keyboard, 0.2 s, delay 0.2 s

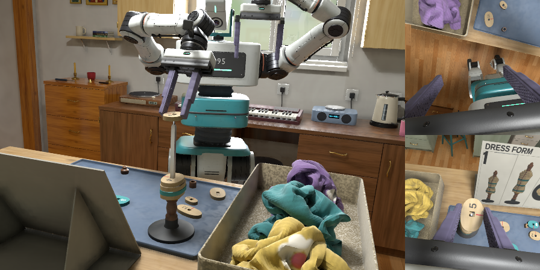R -62 184 916, -21 82 -53, -93 0 37, 46. L 188 59 1330, 0 100 0, -100 0 -2, 128. Base. Camera 514, 1 25 97, 100 -4 0

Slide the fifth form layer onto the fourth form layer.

R> f3 x8
